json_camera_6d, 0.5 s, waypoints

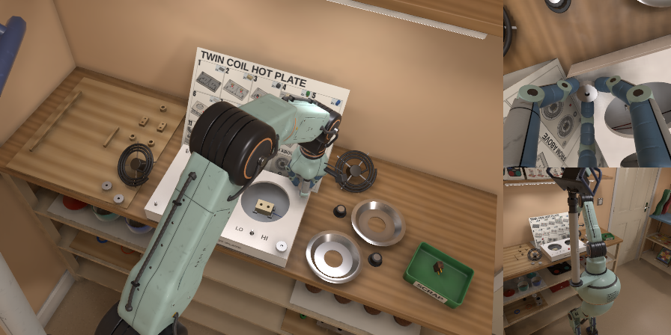R 136 48 1164, -4 59 80, -93 28 -25, 24, tips 0 -20 147, 17 9 147, -17 11 147. Base. Camera 1030, 5 -60 -80
{"arm": {"position": [0.136, 0.048, 1.164], "rotation": [0.375, 0.755, -0.538, -0.926, 0.280, -0.253], "gripper": 0.024, "thumb": [0.000, -0.020, 0.147], "index": [0.017, 0.009, 0.147], "middle": [-0.017, 0.011, 0.147]}, "base": [0.000, 0.000, 0.000]}

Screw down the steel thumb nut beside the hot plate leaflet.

{"arm": {"position": [0.137, 0.048, 1.164], "rotation": [-0.694, 0.562, -0.450, -0.719, -0.580, 0.383], "gripper": 0.007, "thumb": [0.000, -0.006, 0.140], "index": [-0.003, 0.000, 0.135], "middle": [0.001, -0.001, 0.136]}, "base": [0.000, 0.000, 0.000]}
